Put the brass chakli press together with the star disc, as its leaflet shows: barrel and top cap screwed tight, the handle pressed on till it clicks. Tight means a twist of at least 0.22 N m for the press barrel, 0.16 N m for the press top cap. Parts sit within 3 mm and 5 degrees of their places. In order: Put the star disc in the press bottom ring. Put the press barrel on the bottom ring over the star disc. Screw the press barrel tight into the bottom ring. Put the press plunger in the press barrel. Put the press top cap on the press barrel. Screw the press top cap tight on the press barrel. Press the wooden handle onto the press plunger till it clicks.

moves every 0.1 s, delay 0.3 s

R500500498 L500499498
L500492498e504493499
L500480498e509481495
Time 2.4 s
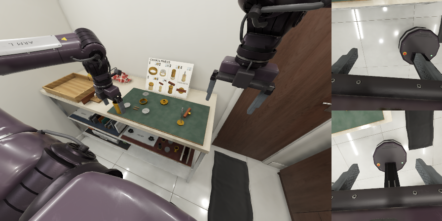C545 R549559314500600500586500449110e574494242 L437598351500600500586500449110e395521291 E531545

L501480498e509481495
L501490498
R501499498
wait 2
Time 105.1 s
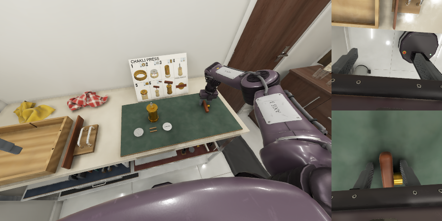C551 R573656388500600500600500505050e576559317 L371590276500600500598500521110e384513203 E488551

hold
hold
R500498497
R500493498
R501487498
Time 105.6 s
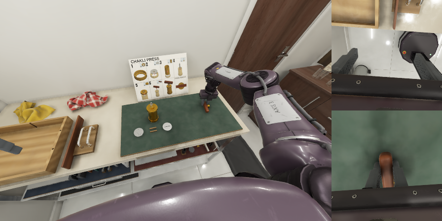C551 R573656388500600500600500505021e576559317 L371590276500600500598500521110e384513203 E488551

R501484498
R501486497
R500491498
hold
hold
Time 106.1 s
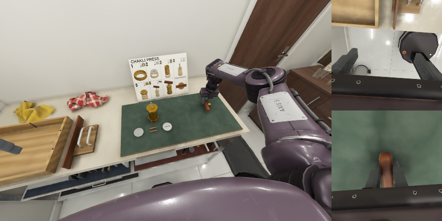C551 R573651388500600500600500505021e578556317 L371590276500600500598500521110e384513203 E488551

hold
R485496494500500502500
R469492490501501505500
R462485488503502511500
R458479488504504518500e531491487
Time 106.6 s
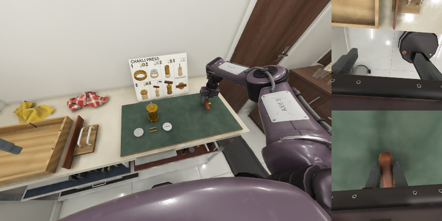C551 R572650388500600500600500505021e578555317 L371590276500600500598500521110e384513203 E488551

R456473488505505523500
R454469488505505527500
R457469488505504528500
R459469489504504528500
R459468489503504528500
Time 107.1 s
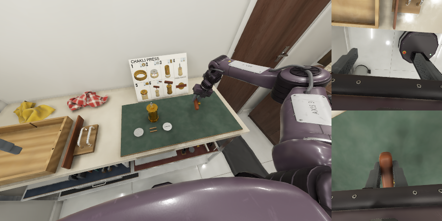C551 R549639382470595508595530500021e593551310 L371590276500600500598500521110e384513203 E488551

R458467490504504529500
R460468489504504529500e517513483
R463470488503503528500
R462472488502502528500
R460474488502502529500
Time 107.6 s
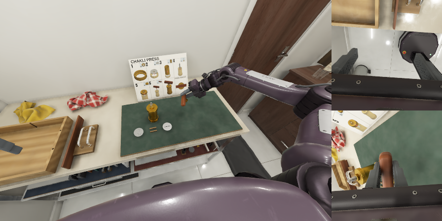C551 R525622377428567519567574497021e609558298 L371590276500600500598500521110e384513203 E488551

R460477487502502529500
R461480486502501527500
R458484486502501523500e486526507
R456490486502501517500e481525511
R458498487501500509500e480520512
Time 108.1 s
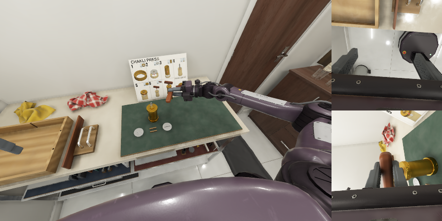C551 R503609370405521524521598498021e612568292 L371590276500600500598500521110e384513203 E488551

R464504489500500503500e481515512
R476508492e485511509
R489510495e490508505
R497506498e494504503
hold
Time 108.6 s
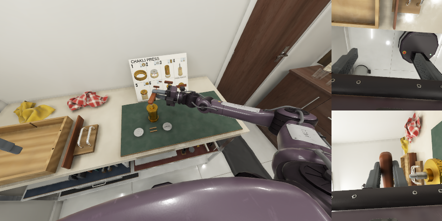C551 R481606364403500525500600500021e604579297 L371590276500600500598500521110e384513203 E488551

R502499499
hold
hold
hold
R501499500
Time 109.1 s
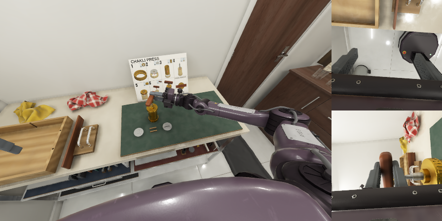C551 R479609364403500525500600500021e601581298 L371590276500600500598500521110e384513203 E488551

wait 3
R501501499
R500502499
R500503499
R501504499
R502505499
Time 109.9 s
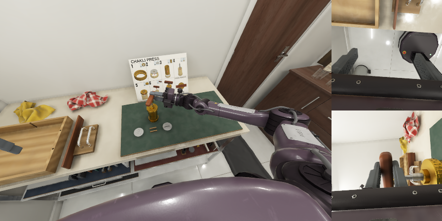C551 R479609364403501525501600500021e601581298 L371590276500600500598500521110e384513203 E488551

R501505499
hold
hold
hold
R501502499
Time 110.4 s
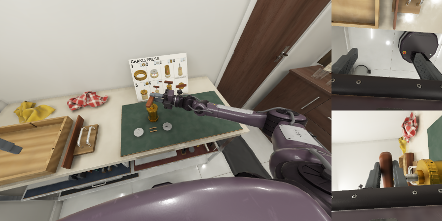C551 R479612364403500525500600500021e600582298 L371590276500600500598500521110e384513203 E488551

R501504499
R501506499
R501506499
R501507499
R501509499
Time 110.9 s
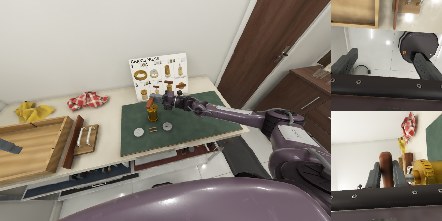C551 R479613364403500525500600500021e600583298 L371590276500600500598500521110e384513203 E488551

R502511499
R502512499
R501513499
hold
R502510499
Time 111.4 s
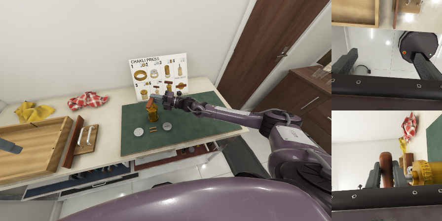C551 R479614365403499525499600501021e599584299 L371590277500600500598500521110e384513204 E488551

R502507499
R502503498
R502499498
R502495499
R502493499
R501492498
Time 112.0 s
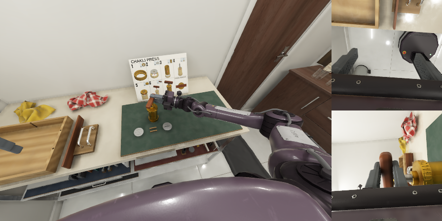C551 R479614364403500525500600500021e599584298 L371590277500600500598500521110e384513204 E488551

hold
R501497499500500501500
hold
hold
R501500499
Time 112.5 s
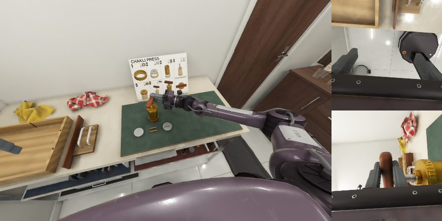C551 R479612364403501525501600500021e600583298 L371589276500600500598500521110e384513203 E488551

R501502499
R501503498
R501502498500500500514
R501501499
hold
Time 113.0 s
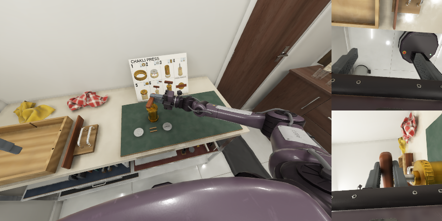C551 R479613364403500525500600500021e600583298 L371590276500600500598500521110e384513203 E488551

hold
hold
hold
R503500498
R510500496e505496498
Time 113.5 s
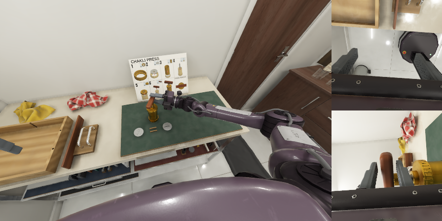C551 R479614364403500525500600500035e600584298 L371590276500600500598500521110e384513203 E488551

R519499494e510493495
R526497493e515492490
R531496491e518491487
R533491490e521486485
R534485490
R530484492
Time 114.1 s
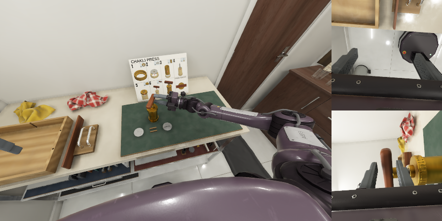C551 R486614362403501525501600500035e605581295 L371590276500600500598500521110e384513203 E488551

R523487493
R512492496
hold
hold
hold
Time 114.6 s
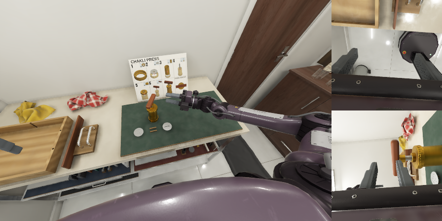C551 R502607358403501525501600500035e615573286 L371590276500600500598500521110e384513204 E488551

hold
hold
hold
hold
hold
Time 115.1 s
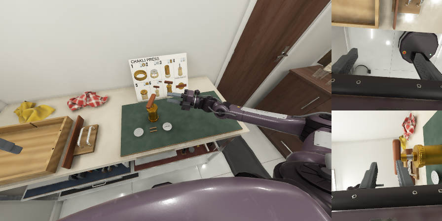C551 R503607358403500525500600500035e616572285 L371590276500600500598500521110e384513203 E488551

hold
hold
hold
hold
hold
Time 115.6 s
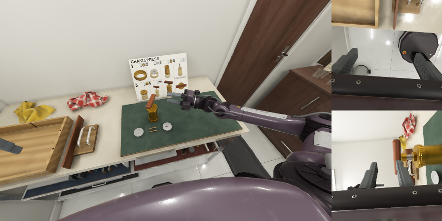C551 R503607358403500525500600500035e616572285 L371590276500600500598500521110e384513203 E488551

hold
hold
hold
hold
hold
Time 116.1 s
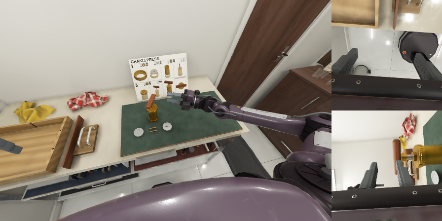C551 R503607358403500525500600500035e616572285 L371590276500600500598500521110e384513204 E488551

done
